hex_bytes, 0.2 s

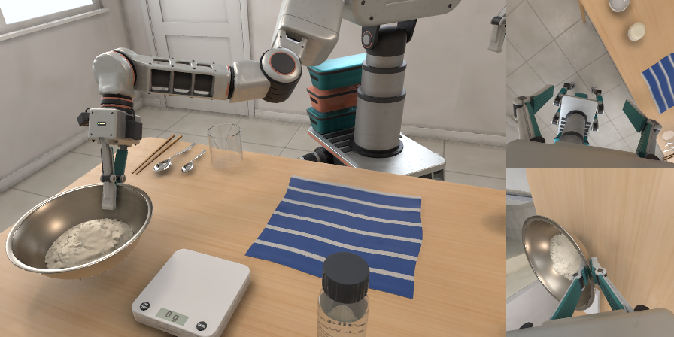R -314 445 643, -10 84 -53, 18 54 82, 8. L 564 250 861, 0 100 0, -93 0 -37, 144. Camera 534, -3 52 86, 100 7 0

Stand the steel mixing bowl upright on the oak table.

8B1851875800800800FF1800800800800800800000
